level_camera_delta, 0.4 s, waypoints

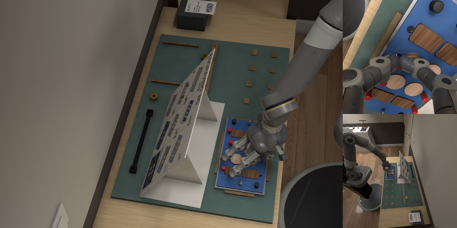R 218 1429 947, -10 100 2, -95 -8 -32, 0, tips 0 -13 175, 30 108 170, 0 7 177, -30 109 169. Base. Camera 1487, -3 78 62, 100 4 0

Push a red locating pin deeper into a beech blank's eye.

R499504499t500502500i500501499m500498500r500500500 B500500500
